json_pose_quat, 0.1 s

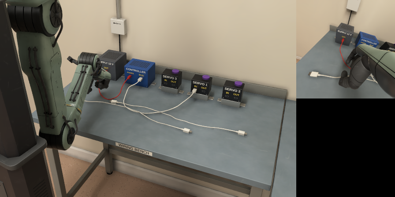R 488 202 60, -5 33 -94, 100 0 -5, 18, tips 22 30 129, 23 82 131, 8 52 89, -13 48 79. Base. Camera -501 -726 861, 71 45 -54, 53 -85 0
{"arm": {"position": [0.488, 0.202, 0.060], "rotation": [0.137, -0.699, -0.695, -0.099], "gripper": 0.018, "thumb": [0.022, 0.030, 0.129], "index": [0.023, 0.082, 0.131], "middle": [0.008, 0.052, 0.089], "ring": [-0.013, 0.048, 0.079]}, "base": [0.000, 0.000, 0.000]}

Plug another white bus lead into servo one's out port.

{"arm": {"position": [0.466, 0.241, 0.049], "rotation": [0.150, -0.646, -0.744, -0.087]}}
